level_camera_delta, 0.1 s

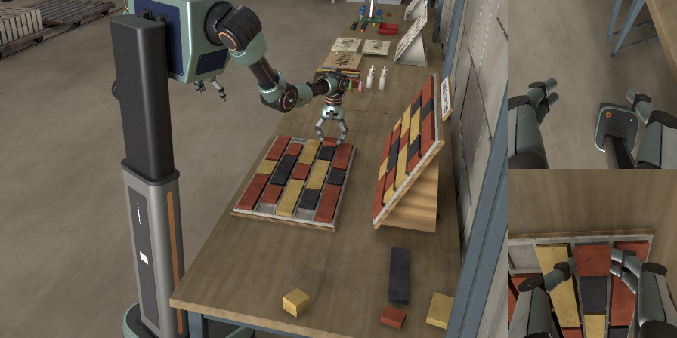R 302 883 1862, 0 100 0, 96 0 -27, 43, tips 0 -30 145, 12 31 146, -12 30 146. L -168 782 2085, 19 91 37, 79 8 -60, 102, tips 0 60 146, 12 -59 147, -12 -59 147. Base. Camera 1791, 0 48 88, 100 0 0

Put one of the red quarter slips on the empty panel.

R500500500500500500487t500499500i500499500m500499500 L500500500500500500501t500500500i500500500m500499500 B500500500
